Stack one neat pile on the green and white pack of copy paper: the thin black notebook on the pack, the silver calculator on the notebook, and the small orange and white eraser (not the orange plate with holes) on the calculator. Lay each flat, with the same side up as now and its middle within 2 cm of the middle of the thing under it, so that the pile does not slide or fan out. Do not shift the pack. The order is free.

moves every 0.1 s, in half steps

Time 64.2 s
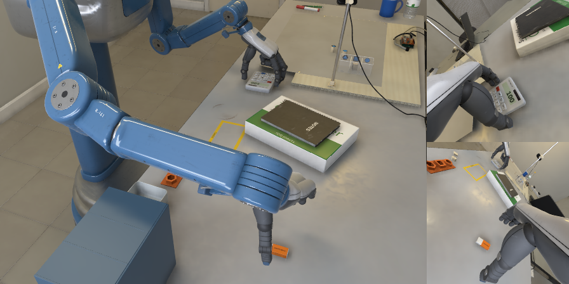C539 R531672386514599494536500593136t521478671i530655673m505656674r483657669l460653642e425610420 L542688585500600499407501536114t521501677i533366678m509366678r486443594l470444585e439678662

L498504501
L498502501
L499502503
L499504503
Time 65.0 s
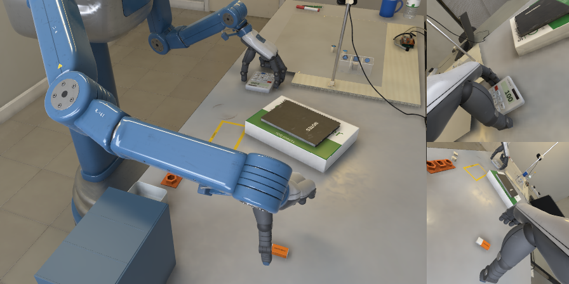C539 R531672386514599494536500593136t521478671i530655673m505656674r483657669l460653642e425610420 L542690585501600499407501536114t521501677i533366678m509365678r486443594l470444585e438678662

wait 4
Lt500501500i500501500
L501500502t500498500i500504500m500504500
L501500504499500498500t500495500i500506500m500507500
Lt500491500i500506500m500505500
Lt500496500i500505500m500505500
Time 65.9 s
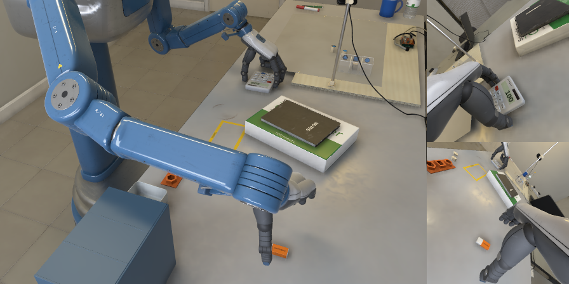C539 R531672386514599494536500593136t521478671i530655673m505656674r483657669l460653642e425610420 L542690585501600499407501536105t522498677i533372678m509371678r486443594l470444585e438678662

Lt500496500i501500500m500505500
Lt500496500i500499500m500504500
hold
Lt499500500i500501500
Lt500495500i500504500m500503499r500500499l500500499
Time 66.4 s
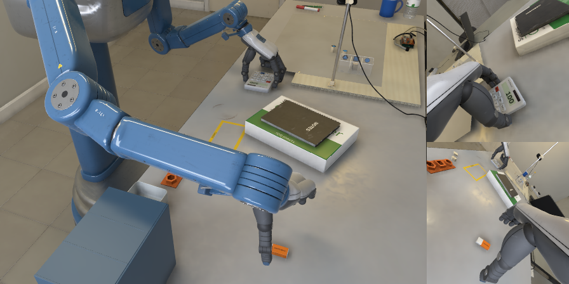C539 R531672386514599494536500593136t521478671i530655673m505656674r483657669l460653642e425610420 L542690585501600499407501536100t522495677i534373678m509375678r486443594l470444585e438678662

Lt500489500i500507500m500506499r500500496l500500496
Lt500484500i499508500m500507499l501500496
Lr500500496l501499496
Lt500483500i500508500m500509499r500500496l501499496
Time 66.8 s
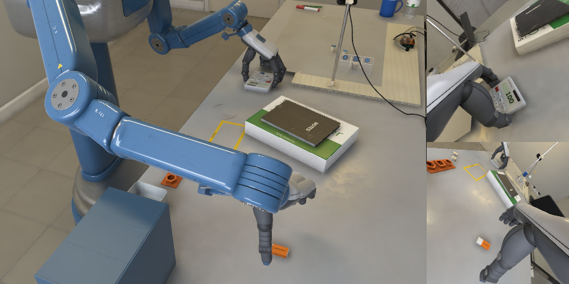C539 R531672386514599494536500593136t521478671i530655673m505656674r483657669l460653642e425610420 L542690585501600499407501536096t522493677i533376678m509376677r486443589l470444580e438678662

Lr500499496
Lr500499496l500499497
Lr500499496l500499497
hold
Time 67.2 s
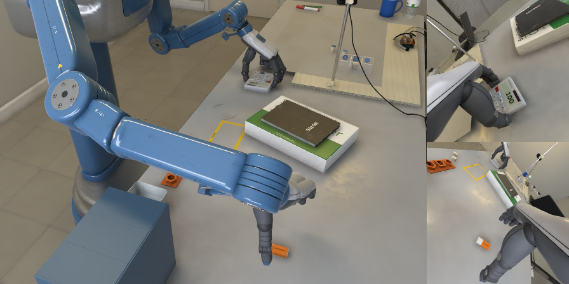C539 R531672386514599494536500593136t521478671i530655673m505656674r483657669l460653642e425610420 L542690585501600499407501536095t521493677i534377678m509377677r486442584l470442576e438678662

Lt501483500m500509500r500499496l500499497
hold
hold
Lr499498499l500499499
L499498504
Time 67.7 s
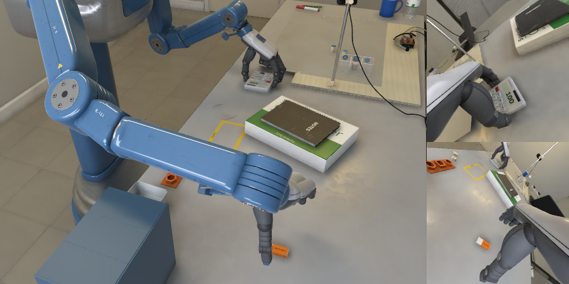C539 R531672386514599494536500593136t521478671i530655673m505656674r483657669l460653642e425610420 L542690585501600499407501536095t522493677i534377678m509377678r486441580l469441573e438678662

L499494504
L501492502r500498499
L500490500
L498490501
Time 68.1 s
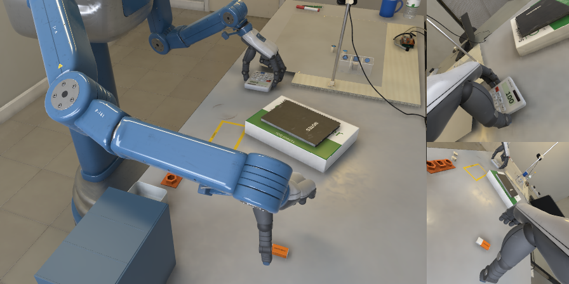C539 R531672386514599494536500593136t521478671i530655673m505656674r483657669l460653642e425610420 L542689585501600499407502536095t522493677i534377678m509377678r486439579l469440572e438678662

L499490503
L499492503
L499492503
L499492503
